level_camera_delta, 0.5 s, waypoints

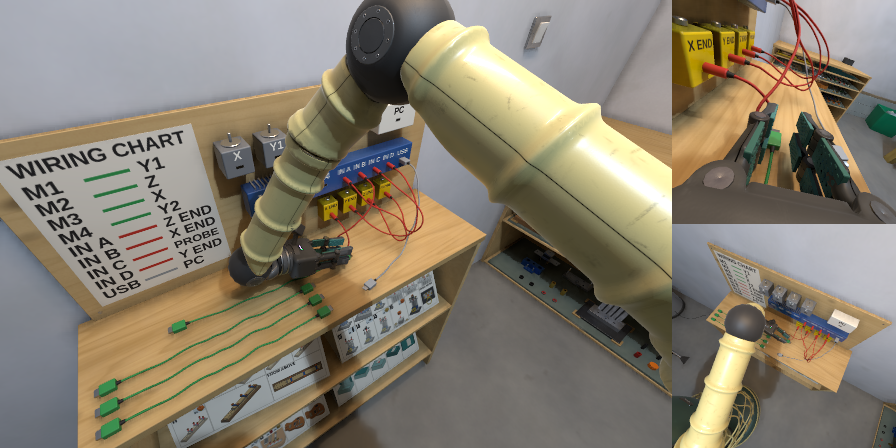R 13 541 542, 82 30 49, 51 -1 -86, 28. Camera 1387, 0 64 77, 100 -1 0

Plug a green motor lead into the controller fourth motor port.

R500503505500500500500
